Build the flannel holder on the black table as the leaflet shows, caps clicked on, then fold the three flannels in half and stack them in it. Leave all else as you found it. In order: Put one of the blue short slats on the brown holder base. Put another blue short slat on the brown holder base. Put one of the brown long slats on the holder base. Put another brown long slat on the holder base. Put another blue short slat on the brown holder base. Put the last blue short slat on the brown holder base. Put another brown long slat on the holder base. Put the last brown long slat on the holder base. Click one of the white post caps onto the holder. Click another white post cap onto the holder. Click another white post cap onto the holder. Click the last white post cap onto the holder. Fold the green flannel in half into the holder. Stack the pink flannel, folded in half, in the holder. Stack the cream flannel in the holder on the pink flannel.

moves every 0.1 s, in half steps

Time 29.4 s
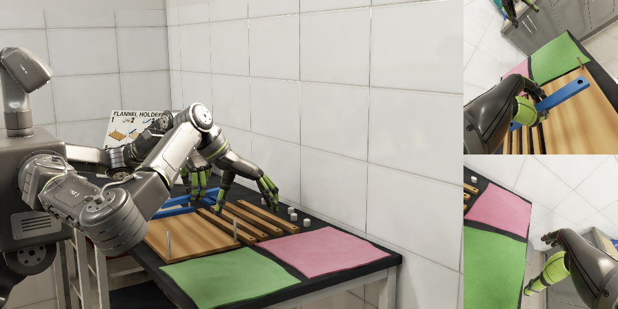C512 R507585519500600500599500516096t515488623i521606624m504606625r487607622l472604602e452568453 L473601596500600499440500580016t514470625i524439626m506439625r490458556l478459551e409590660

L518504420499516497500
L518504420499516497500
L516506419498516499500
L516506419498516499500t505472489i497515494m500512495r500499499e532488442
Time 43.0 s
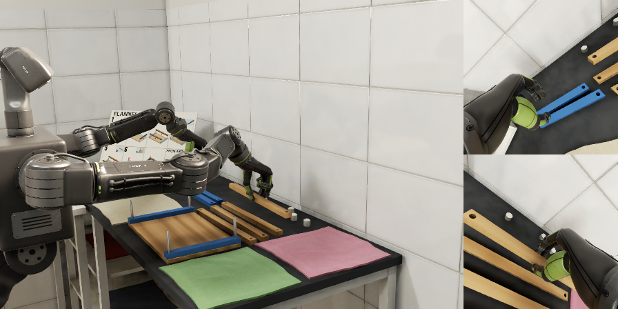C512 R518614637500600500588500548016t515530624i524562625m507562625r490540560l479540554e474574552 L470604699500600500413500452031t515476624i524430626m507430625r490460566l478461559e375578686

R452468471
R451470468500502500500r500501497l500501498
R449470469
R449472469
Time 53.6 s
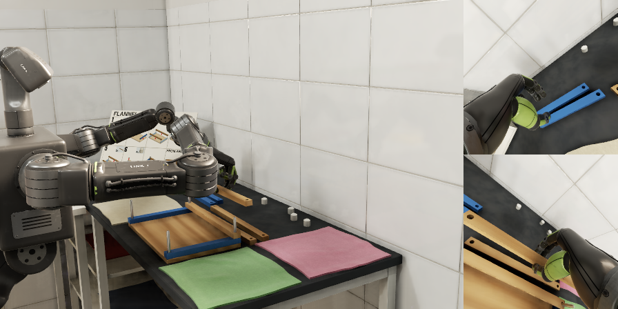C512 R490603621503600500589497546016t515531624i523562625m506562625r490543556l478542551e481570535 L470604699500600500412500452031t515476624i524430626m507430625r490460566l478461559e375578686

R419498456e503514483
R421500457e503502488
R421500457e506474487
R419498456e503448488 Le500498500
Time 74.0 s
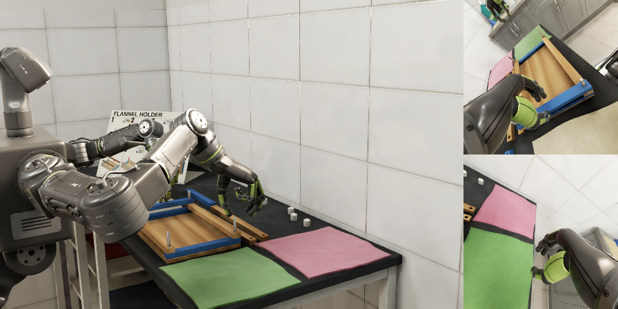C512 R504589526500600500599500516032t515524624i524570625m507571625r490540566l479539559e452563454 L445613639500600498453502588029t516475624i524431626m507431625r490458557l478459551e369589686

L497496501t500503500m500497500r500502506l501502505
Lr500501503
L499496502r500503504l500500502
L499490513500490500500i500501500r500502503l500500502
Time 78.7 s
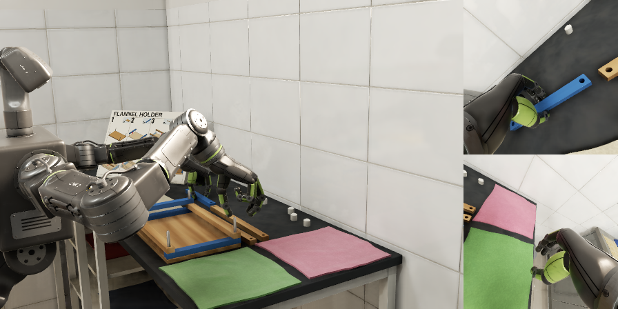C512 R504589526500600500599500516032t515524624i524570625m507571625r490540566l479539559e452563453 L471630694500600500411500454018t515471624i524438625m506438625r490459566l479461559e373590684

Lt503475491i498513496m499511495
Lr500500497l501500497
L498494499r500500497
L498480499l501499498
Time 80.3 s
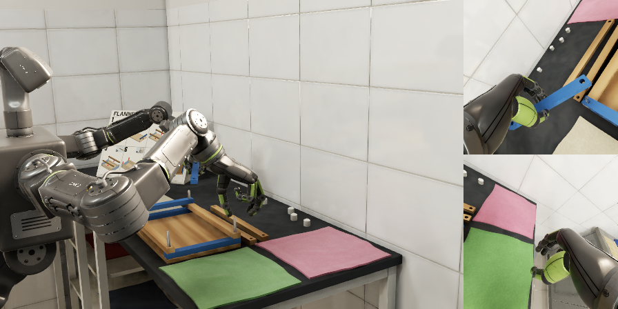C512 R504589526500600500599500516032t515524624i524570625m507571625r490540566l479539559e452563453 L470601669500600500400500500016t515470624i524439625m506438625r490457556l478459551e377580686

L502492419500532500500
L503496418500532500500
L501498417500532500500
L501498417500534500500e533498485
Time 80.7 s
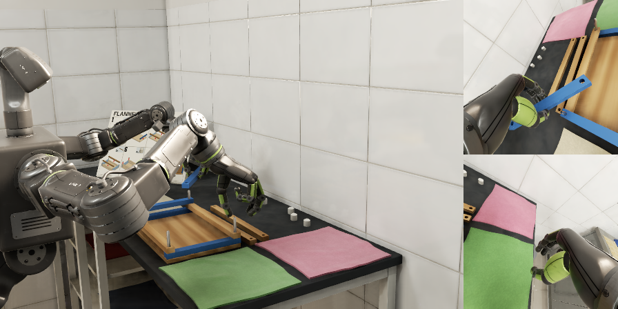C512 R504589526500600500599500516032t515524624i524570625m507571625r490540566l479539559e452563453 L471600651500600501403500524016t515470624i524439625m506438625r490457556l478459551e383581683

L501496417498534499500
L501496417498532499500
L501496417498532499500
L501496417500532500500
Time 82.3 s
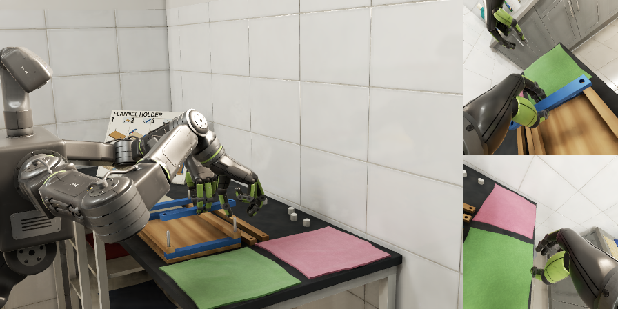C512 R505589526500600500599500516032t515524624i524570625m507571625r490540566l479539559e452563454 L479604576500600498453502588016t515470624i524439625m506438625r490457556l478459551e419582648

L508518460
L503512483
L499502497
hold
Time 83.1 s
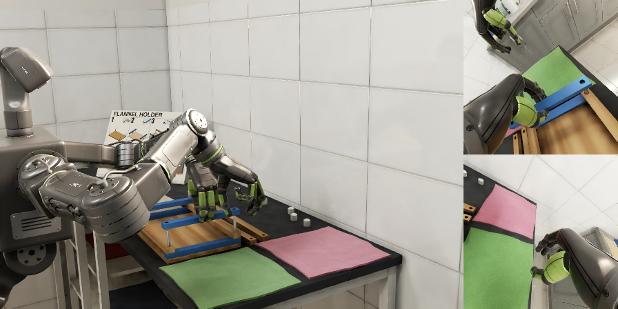C512 R504589526500600500599500516032t515524624i524570625m507571625r490540566l479539559e452563454 L480607570500600498453502588016t514470624i524439625m506438625r490457556l478459551e421583644

L501510503
L498508499
L497508501
L496508500
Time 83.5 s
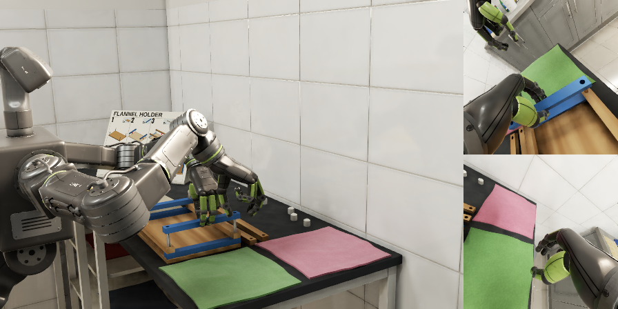C512 R504589526500600500599500516032t515524624i524570625m507571625r490540566l479539559e452563454 L481610570499600498453501588016t514470624i524439625m506438625r490457556l478459551e421584644

L497508501
L497506501
hold
hold
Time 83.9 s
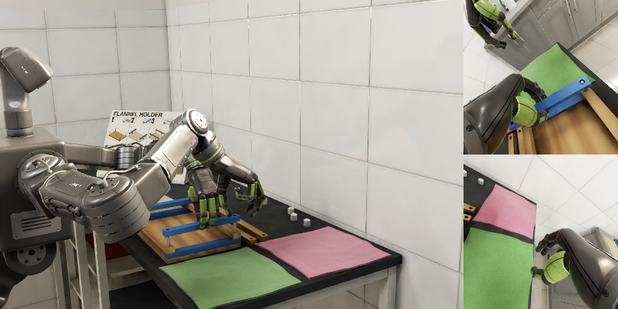C512 R504589526500600500599500516032t515524624i524570625m507571625r490540566l479539559e452563454 L481611570499600498453501588016t514470624i524439625m506438625r490457556l478459551e421585644

L497498501
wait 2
L497500501
L497504501
L497506501
L499506502
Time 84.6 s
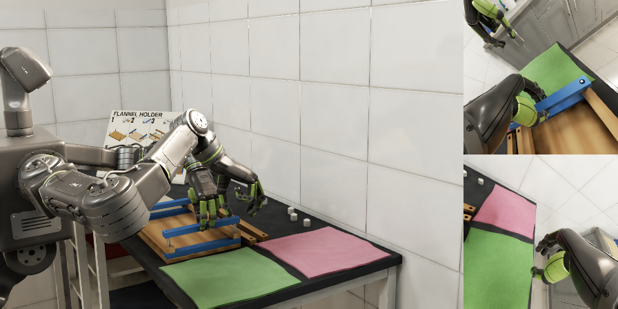C512 R504589526500600500599500516032t515524624i524570625m507571625r490540566l479539559e452563454 L481613570499600498453501588016t514470624i524439625m506438625r490457556l478459551e420586644

L499518502
L497532501
L497530501
L497520501
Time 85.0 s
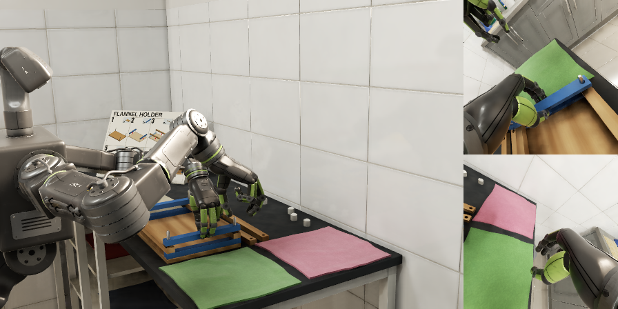C512 R504589526500600500599500516032t515524624i524570625m507571625r490540566l479539559e452563454 L481618570499600498453501588016t514470624i524439625m506438625r490457556l478459551e420589644

hold
hold
Lt502481494i498510497m500508497
L497496501t501494498i499503499m500503499
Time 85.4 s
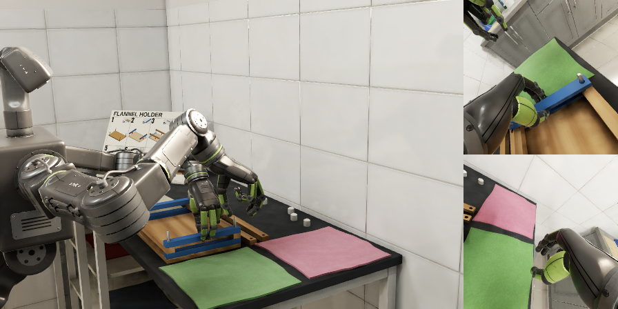C512 R504589526500600500599500516032t515524624i524570625m507571625r490540566l479539559e452563454 L481619570499600498453501588017t514470624i523438625m506438625r490457556l478459551e419590644

L497476501t500501500i500499500m500499500
L498452503t500503500i500497500m500497500
L492434514t500504500i500495500m500495500e505462510
L484434523t500506500i500492500m500492500r500502504l500500503e499464521
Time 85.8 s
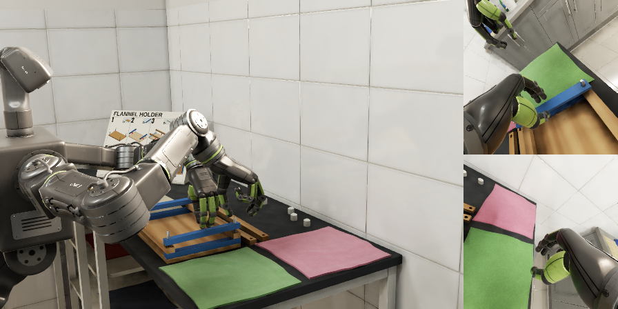C512 R505589526500600500599500516032t515524624i524570625m507571625r490540566l479539559e452563454 L480609572499600498453501588025t514474624i523434625m506434625r490457556l478459551e420585645

L486458520t501504500m500495500r500501503l500501503e499478513
Li500497500r500502507l501502506
Lr500501504l500501503
Lr500500504l500500503
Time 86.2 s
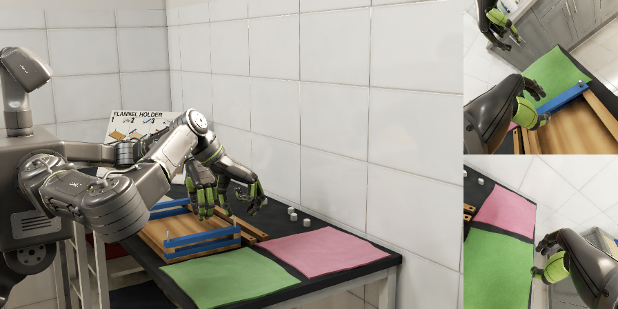C512 R505589526500600500599500516032t515524624i524570625m507571625r490540566l479539559e452562454 L479606574499600498453501588032t515477624i523429625m506430625r490459562l478460556e420582647

R498498503 L497496505500498500500r500500502l500500502
R504498516500498500500 L491492534500488500500r500500502
R510500530500494500500 L484486565501478498500r500500502
R514500539498494499500 L482484580501474498500r500500502l501500501
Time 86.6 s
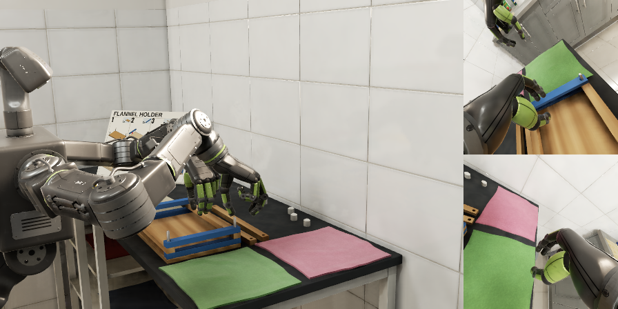C512 R506590530500600500598500518032t515524624i524570625m507571625r490540566l479539559e455561456 L477604583500600499444501583033t515477624i523430625m506430625r490459565l478460558e417583653

R514500539498494499500 L482482580500474500500r500501501
R513502536500494500500e519484519 L483482579502474501500r500501501
R515502533500494500500 L482484576502474501500l500501501
R516500535501494498500 L482484576502472501500
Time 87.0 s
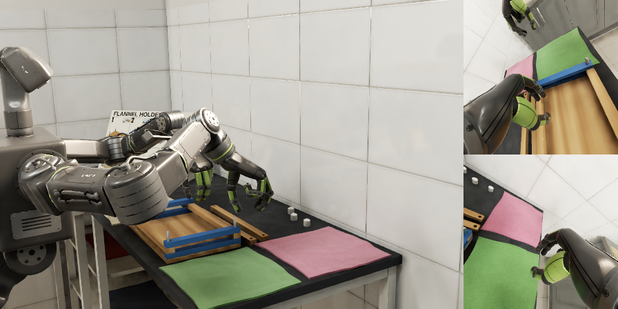C512 R510590538500600500597500523032t515524624i524570625m507571625r490540566l479539559e460558461 L473601600500600499428500570033t515477624i523430625m506430625r490460566l479461559e408582664

R515502537501494498500 L484484577502472501500
R515500537500494500500 L485484580501474498500
R516500535500494500500 L485486580501474498500e453488544
R516500535501494498500 L487494583502472501500
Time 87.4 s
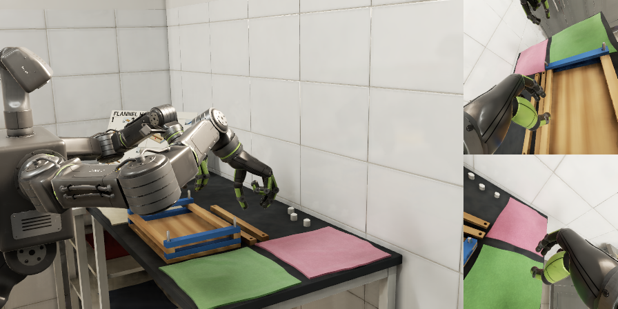C512 R514591546500600500596500527032t515524624i524570625m507571625r490540566l479539559e465556467 L470598617501600500416501553033t515477624i523430625m506430625r490460566l479461560e398580674

R514502539501494498500 L493498589502470501500
R505506554500494500500 L497502594500470500500
R494512569500494500500 L496502596500470500500
R489514577501494498500 L496504596500468500500
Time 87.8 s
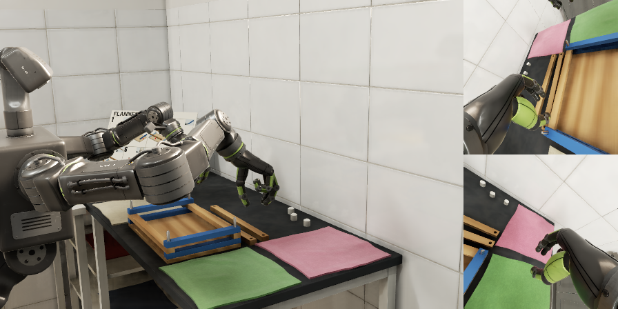C512 R515594559500600500595500532032t515524624i524570625m507571625r490540566l479539559e470555475 L469599637500600500406500533033t515477624i523430625m506430625r490460566l479461560e388580681

R487516576501496498500 L497502594500468500500
R487516576500496500500e528488561 L498500592500470500500
R487516576500494500500 L496500591502470501500
R489514577500494500500 L495502593502468501500
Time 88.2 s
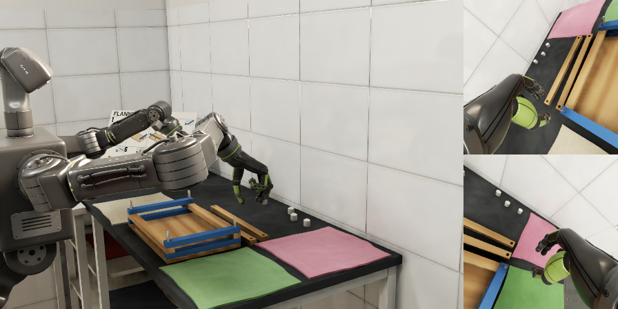C512 R512598575500600500594500535032t515524624i524570625m507571625r490540566l479539559e476553488 L469600658500600500400500510033t515477624i523430625m506430625r490460566l479461560e380580684

R490516575500494500500 L497502594501468498500
R488514574501494498500 L498502592501470498500
R487514572501494498500 L496502591500470500500e481492508
R487514572 L497502590500468500500e484490507
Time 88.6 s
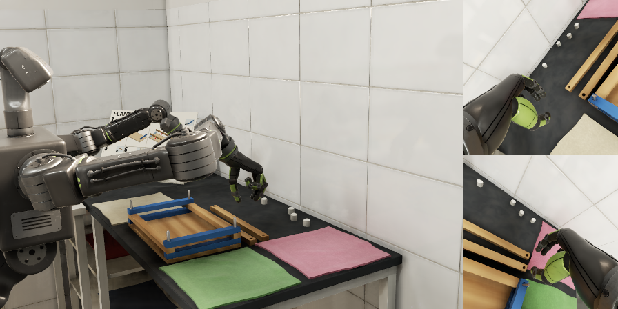C512 R510601592500600500592500539032t515524624i524570625m507571625r490540566l479539559e480552503 L468601678500600499401500486033t515477624i523430625m506430625r490460566l479461560e374579687

R487516572500496500500 L499500591503468499500
R489518573500494500500 L498502592502470501500
R491514574501494498500 L498500585500472500500
R490516575501494498500 L497500552501482498500
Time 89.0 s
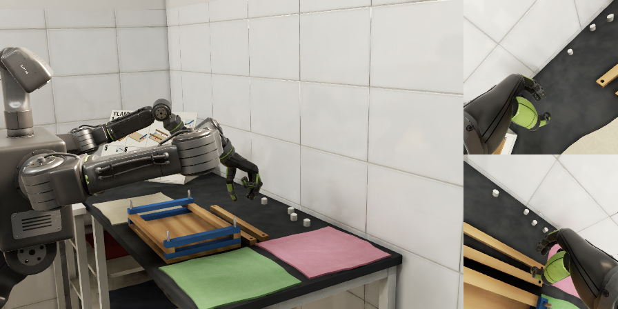C512 R507605608500600499590500543032t515524624i524570625m507571625r490540566l479539559e482554518 L468602697500600499406499465033t515477624i523430625m506430625r490460566l479461560e373578687

R489516573503494499500 L498498515
R489514573502494501500
R489518568500496500500
R489538549
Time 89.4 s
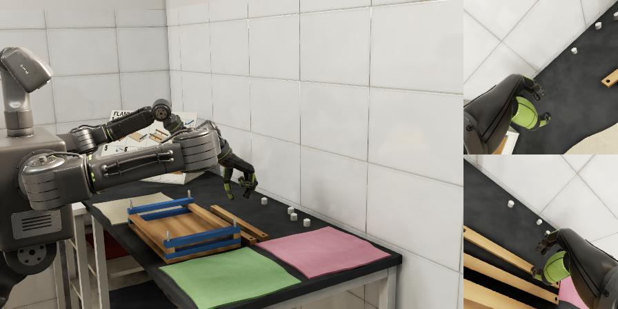C512 R505610624500600499589501546032t515524624i524570625m507571625r490540566l479539559e480556534 L468602698500600500407500464033t515477624i523430625m506430625r490460566l479461560e373578687

R492558525501498498500 L499498497
R492566514
R491564511
R494550506
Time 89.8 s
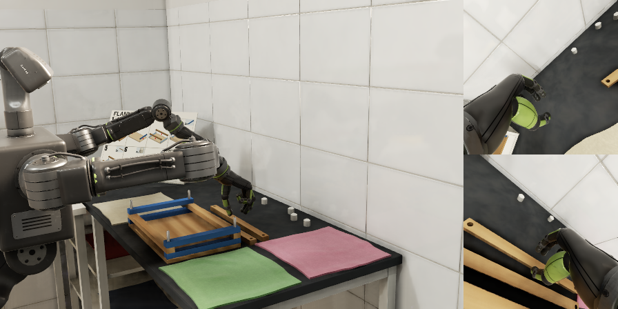C512 R503624628500600499588500547032t515524624i524570625m507571625r490540566l479539559e479563539 L468602698500600500407500464033t515477624i523430625m506430625r490460566l479461560e373578687

R497532501
R499524497
R499522497
R499514497
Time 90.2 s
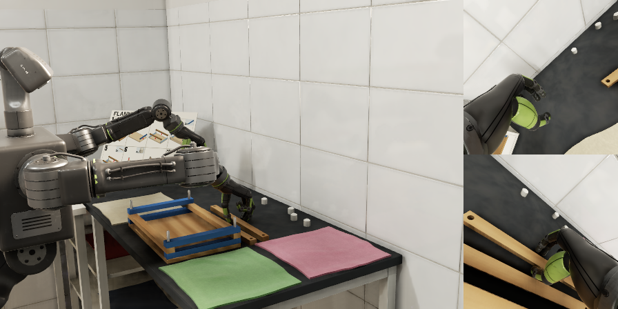C512 R503630628500600500588500547032t515524624i524570625m507571625r490540566l479539559e479567540 L468602698500600500407500464033t515477624i523430625m506430625r490460566l479461560e373578687

hold
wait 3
R500498496 L500498496
R501498494 L501498494
Rt499500500
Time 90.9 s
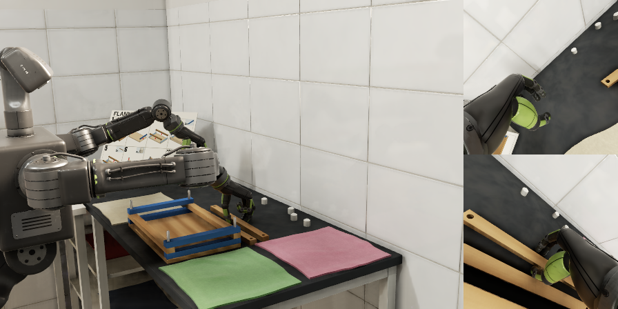C512 R503630628500600500589500547032t516523624i524570625m507571625r490540566l479539559e479567540 L468602698500600500407500464033t515477624i523430625m506430625r490460566l479461560e373578687

hold
hold
Rt500504500i500496500m500495500
hold
R498498496t500504500i500496500m500495500
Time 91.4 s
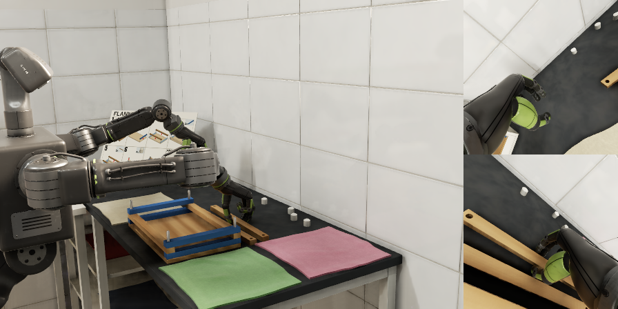C512 R503630628500600500589500547027t515525624i524567625m507567625r490540566l479539559e479567539 L468602697500600500407500464033t515477624i523430625m506430625r490460566l479461560e373578687

Rt500504500i500496500m500495500
Rt500504500i500496500m500495500
Rt500504500i500496500m500495500
Rt500502500i500496500m500500499
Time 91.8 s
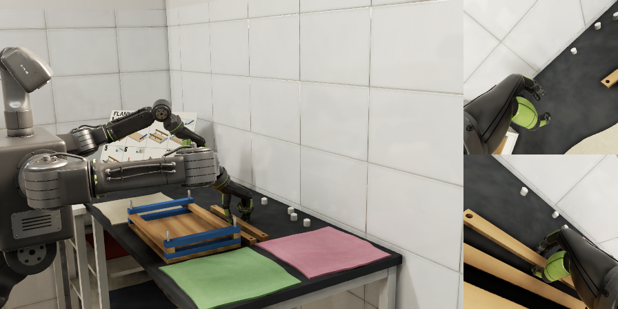C512 R503630627500600500589500547020t515528625i524563625m507563626r490540566l479539559e480567539 L468602697500600500407500464033t515477624i523430625m506430625r490460566l479461560e373578687

R499492497i499500500m500498499 L499496497
R499478497t500511497i499496499m499494498r500500499l500500499
R499458497t501520493i499492497m499490496r500500497l500500498
R497444498t502526490i499488495m499487494l501500497
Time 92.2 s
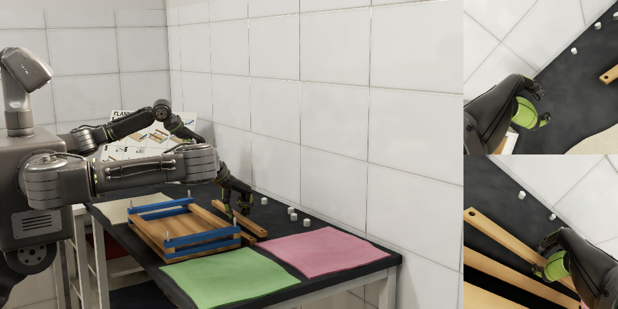C512 R503624627500600500588500547017t515530624i524562625m506562625r490540564l479539558e480565539 L468602697500600500407500464033t515477624i523430625m506430625r490460566l479461560e373578687

R495434497r500500497
R496432495i498488496r500500497l501501497
R491438495t502524491
R480448490501500498500r500500497l500500498
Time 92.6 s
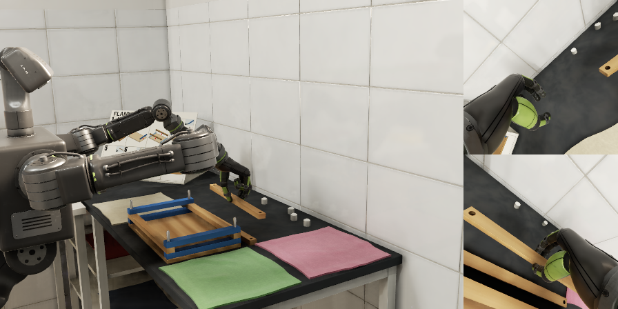C512 R501611627500600500588500547016t516531624i523562625m506562625r490540561l479540555e479558538 L468602697500600500407500464033t515477624i523430625m506430625r490460566l479461560e373578687

R474454489m499487495r500501497l500500498
R474456489501502498500
R460466481501502498500
R438482467501500498500r500501498l500501498
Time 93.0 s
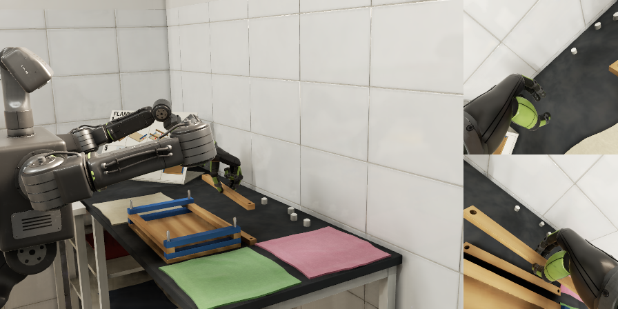C512 R494603623502600501589498546016t516531624i523562625m506562626r490541558l479540553e479553535 L468602698500600500407500464033t515477624i523430625m506430625r490460566l479461560e373578687

R425496457
R424500456
R421500457m500487494r499501499l500501499
R419498456e498484487
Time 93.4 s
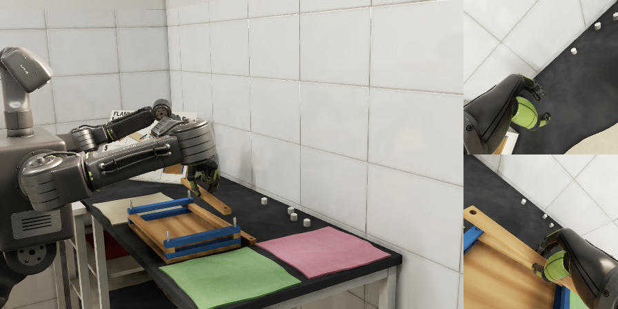C512 R477603614503600501589497546016t516531624i523562625m506562625r490542556l478541551e480550529 L468602697500600500407500464033t515477624i523430625m506430625r490460566l479461560e373578687

R419498456e498484492
R421500457e498486496
R422498455
R422498455
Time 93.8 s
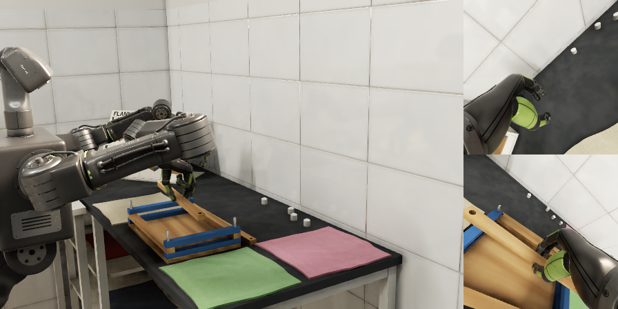C512 R460603605503600501589497546016t516531624i523562625m506562625r490542556l478541551e479547528 L468602697500600500407500464033t515477624i523430625m506430625r490460566l479461560e373578687

R430500460
R446502470
R456502476
R458504477
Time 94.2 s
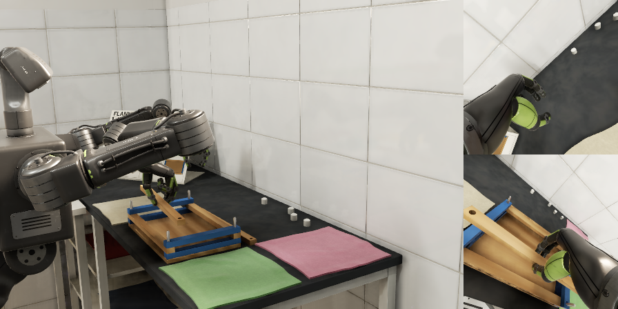C512 R449604598503600501589497546016t516531624i523562625m506562625r490542556l478541551e478545531 L468602697500600500407500464033t515477624i523430625m506430625r490460566l479461560e373578687

R456504476
R456506476
R467504480
hold
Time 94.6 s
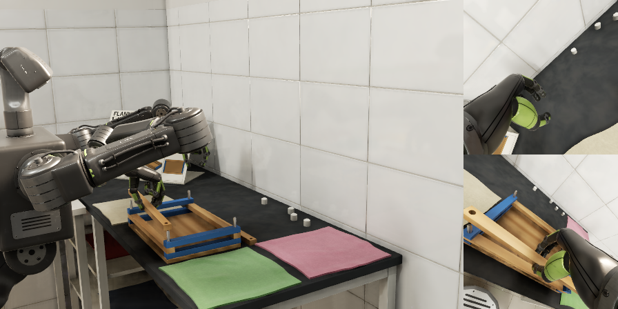C512 R441605594502600501589497546016t516531624i523562625m506562625r490542556l478541551e477545535 L468602697500600500407500464033t515477624i523430625m506430625r490460566l479461560e373578687

hold
R499498497t501524492r500501500
hold
R498500499
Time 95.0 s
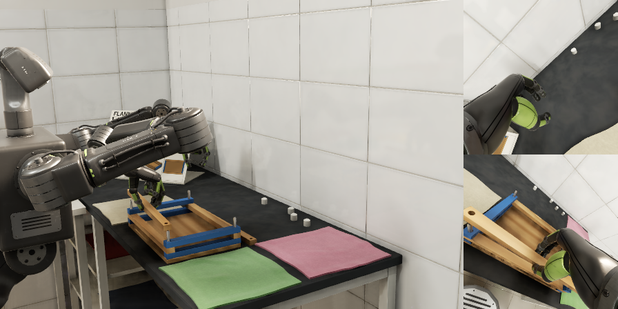C512 R441605594502600501589498546016t515530624i523562625m506561625r490543556l478541551e477545535 L468602697500600500407500464033t515477624i523430625m506430625r490460566l479461560e373578687

R498504499499498497500
R499506497
R499504497498498496500
R499504497498496496500
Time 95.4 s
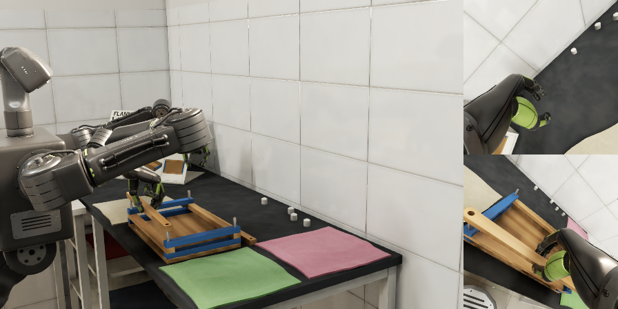C512 R441607594504600500588496548016t515530624i523562625m506561625r490543556l478541551e477545536 L468602697500600500407500464033t515477624i523430625m506430625r490460566l479461560e373578687

R498504499499496495500e496488507
R497504498
hold
hold
hold
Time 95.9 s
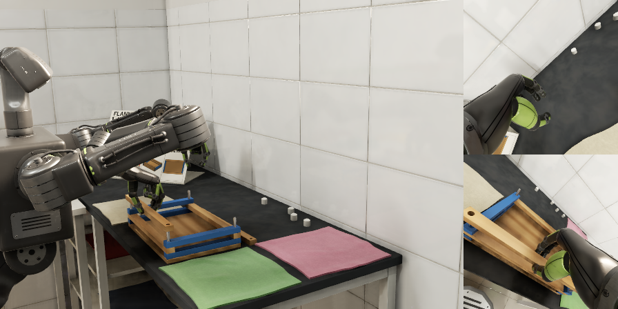C512 R441608594506600499587495549016t515530624i523562625m506561625r490543556l478541551e476544538 L468602697500600500407500464033t515477624i523430625m506430625r490460566l479461560e373578687

R502498497499502502500
R502498497
hold
hold
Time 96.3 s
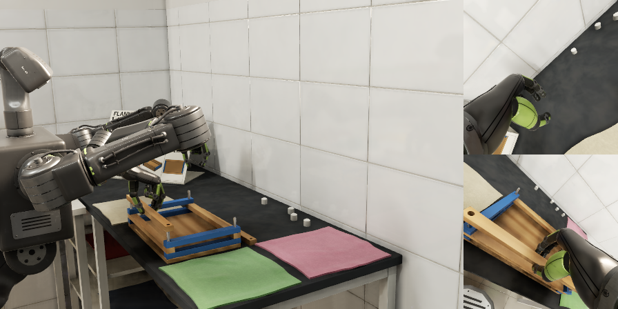C512 R442608594506600499588496548016t515530624i523562625m506561625r490543556l478541551e476544537 L468602697500600500407500464033t515477624i523430625m506430625r490460566l479461560e373578687

R499502497
R498506496499500502500
R498506496
R499506497
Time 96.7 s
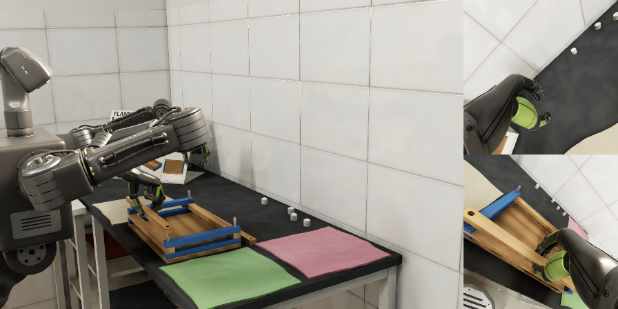C512 R441609594505600498588497548016t515530624i523562625m506561625r490543556l478541551e476545538 L468602697500600500407500464033t515477624i523430625m506430625r490460566l479461560e373578687

R499506497
R499504497e500498500
R499504497e500498500
R499504497e503502499
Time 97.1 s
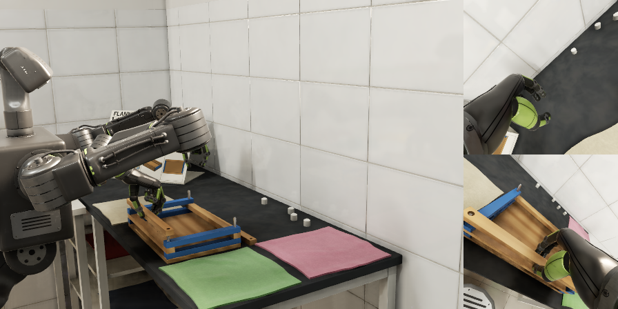C512 R441611594505600498588497548016t515530624i523562625m506561625r490543556l478541551e476545538 L468602697500600500407500464033t515477624i523430625m506430625r490460566l479461560e373578687

Re503502499
R499500497
hold
hold
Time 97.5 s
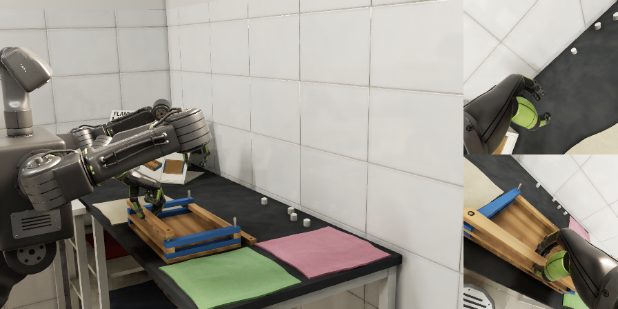C512 R441611594505600498588497548016t515530624i523562625m506561625r490543556l478541551e476545538 L468602697500600500407500464033t515477624i523430625m506430625r490460566l479461560e373578687

R499504497
R499510497
R498512499
R498510499
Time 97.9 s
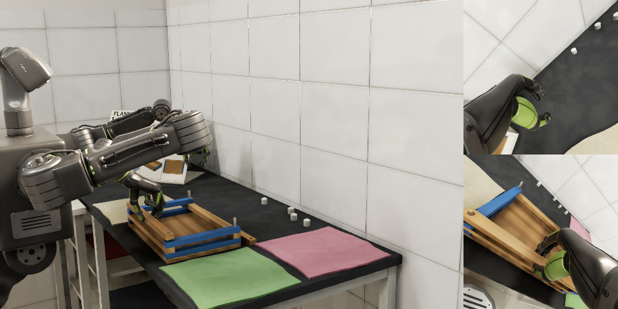C512 R441614594505600498588497548016t515530624i523562625m506561625r490543556l478541551e477546539 L468602697500600500407500464033t515477624i523430625m506430625r490460566l479461560e373578687

R497510498
R498510496
R499506497
hold
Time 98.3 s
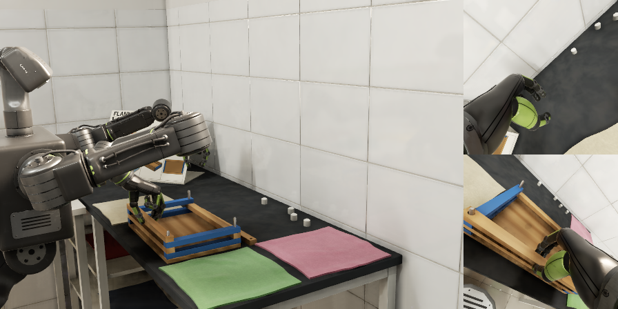C512 R441615594505600498588496548016t515530624i523562625m506561625r490543556l478541551e477548540 L468602697500600500407500464033t515477624i523430625m506430625r490460566l479461560e373578687

hold
Rt501519494i499491497m500490496
R499498497t500506498i500497499m500497499
R499476497t500499500i500501500m500501500
R499456497t500497500i500503500m499503500
